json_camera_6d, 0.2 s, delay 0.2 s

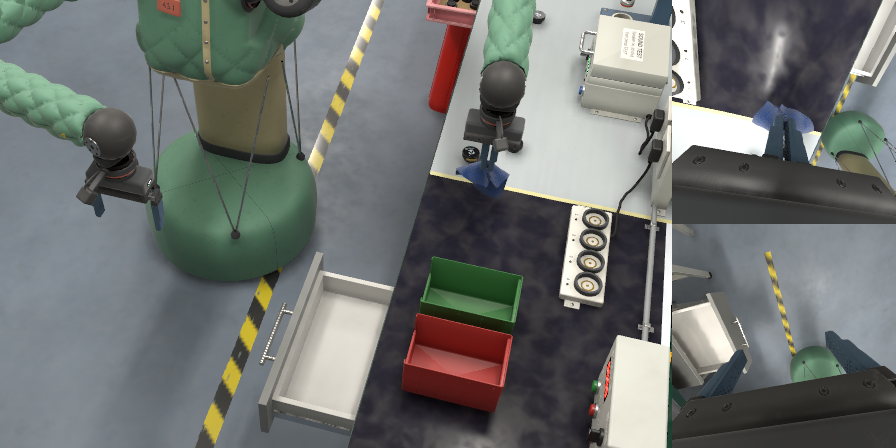R -385 -15 1667, -2 66 75, -96 -21 17, 110. L 310 -123 1832, -1 66 75, -96 -20 17, 5. Camera 2172, 1 -66 -75
{"right": {"position": [-0.385, -0.015, 1.667], "rotation": [-0.270, 0.719, -0.640, -0.963, -0.213, 0.166], "gripper": 0.110}, "left": {"position": [0.310, -0.123, 1.832], "rotation": [-0.263, 0.722, -0.639, -0.965, -0.203, 0.168], "gripper": 0.005}}

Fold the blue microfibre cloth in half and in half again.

{"right": {"position": [-0.385, -0.015, 1.667], "rotation": [-0.270, 0.719, -0.641, -0.963, -0.212, 0.167], "gripper": 0.110}, "left": {"position": [0.310, -0.124, 1.832], "rotation": [-0.264, 0.722, -0.639, -0.965, -0.203, 0.168], "gripper": 0.006}}
